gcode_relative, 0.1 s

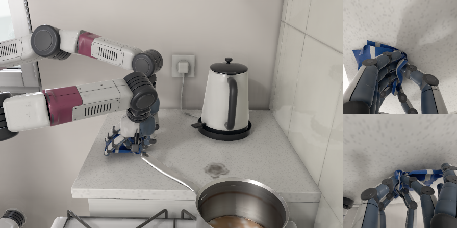R 725 20 934, -10 43 -90, -99 -12 6, 2, tips 0 -12 145, 23 86 141, 0 8 146, -23 87 141. L 728 94 931, -11 0 -99, 99 7 -11, 1, tips 0 8 143, 23 -6 145, 0 -11 147, -23 -6 145. Camera 843 -807 1416, -2 91 -41, 100 2 0

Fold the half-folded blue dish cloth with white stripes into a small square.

T1 G91 G1 X0.0 Y0.0 Z0.0 A0.0 B0.0 C0.0 S0.0
T2 G91 G1 X0.9 Y0.1 Z1.5 A0.0 B-0.5 C0.0 S0.5
